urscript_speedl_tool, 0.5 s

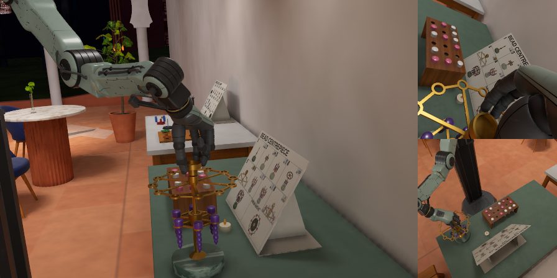R -58 300 991, 0 100 0, 49 0 87, 55, tips 20 19 148, 30 93 150, 8 93 150, -14 49 79. Camera 594, -1 23 97, 100 5 0

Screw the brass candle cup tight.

speedl(in_tool([0.000, 0.000, 0.000, 0.00, 0.00, 0.00]), a=5)
rq_move(178)
set_thumb([0.000, 0.022, 0.000])
set_index([0.000, -0.022, 0.000])
set_middle([0.000, -0.023, 0.000])
set_ring([0.000, 0.000, 0.000])
